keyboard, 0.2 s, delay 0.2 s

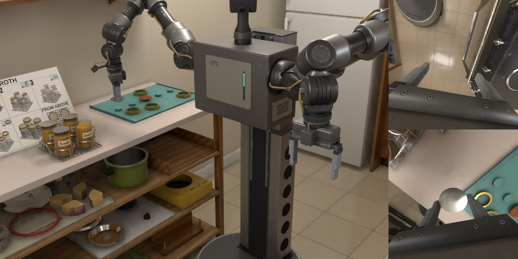R -364 665 1952, 0 100 1, -30 -1 95, 64. L 287 573 1069, 0 100 0, 70 0 -71, 110. Base. Camera 801, -1 39 92, 100 4 0

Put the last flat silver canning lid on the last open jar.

R> a21 r5 s43 x2
